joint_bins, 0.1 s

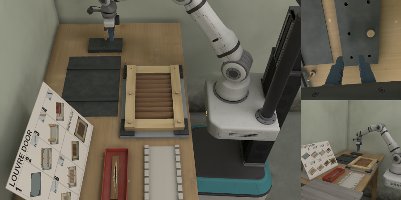R joints 21 36 79 0 65 -25, 633 -225 73, -1 0 -100, 6 -100 0, 26. Torso joints 380. Base. Camera 374 1135 1175, 3 -66 -75, -100 -5 0

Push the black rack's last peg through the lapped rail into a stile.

130 134 116 128 133 126 61 128 128 128 128
